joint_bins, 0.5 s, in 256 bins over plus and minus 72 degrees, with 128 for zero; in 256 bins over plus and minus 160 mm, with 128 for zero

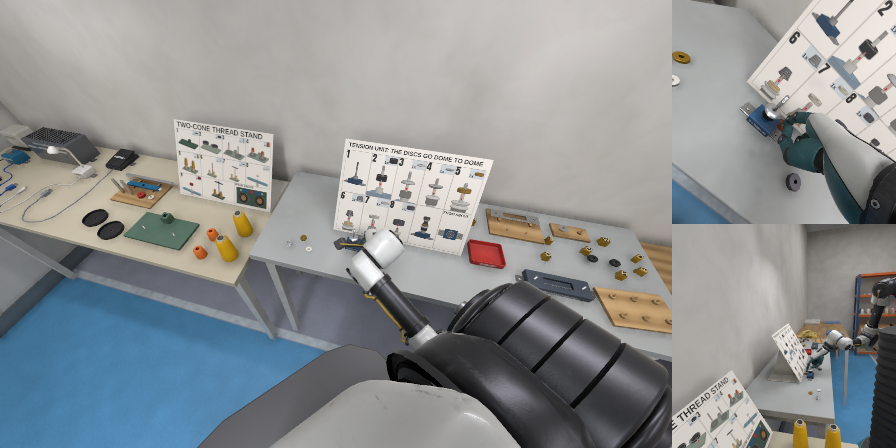R joints -13 17 114 -9 -74 46, 364 -361 22, 0 0 -100, 79 -61 0, 0, tips 32 78 94, 29 110 121, 5 40 64, -10 37 59, -22 38 54. Torso joints 440. Base. Head -32 50. Camera 56 -45 688, 54 -34 -77, -53 -85 0

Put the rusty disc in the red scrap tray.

128 129 125 129 130 129 0 128 128 128 128 128 128 128 128 128 128 128 128 128 128 128 128 128 128 128 128 128
